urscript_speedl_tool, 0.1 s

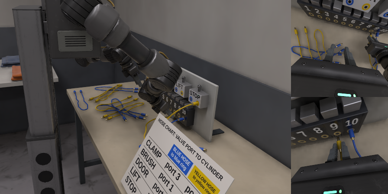R 151 617 1298, 62 73 29, 42 0 -91, 14. L -23 490 1424, 45 86 21, 43 0 -90, 30. Base. Camera 687, 1 37 93, 100 -3 0

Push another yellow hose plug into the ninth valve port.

speedl(in_tool([0.000, 0.000, 0.000, 0.00, 0.00, 0.00]), a=5) # right
rq_move(254) # right
speedl(in_tool([0.000, 0.000, 0.000, 0.00, 0.00, 0.00]), a=5) # left
rq_move(185) # left
set_base([0.000, 0.000, 0.00])
